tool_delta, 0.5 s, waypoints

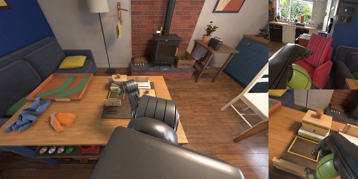R -115 501 487, -43 90 2, 4 0 100, 19, tips 15 23 124, 15 71 125, 6 44 74, -10 40 66, -21 39 60. L -514 304 -143, -54 56 63, 84 37 39, 96, tips 15 12 123, 21 -106 124, 4 -106 125, -13 -107 122, -28 -104 102. Base. Head -71 43. Camera 642, 0 68 73, 100 0 0

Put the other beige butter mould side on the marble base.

R506491510501505501501t500500500i500500500m500500500r500500500l500500500 L500500500 B500500500
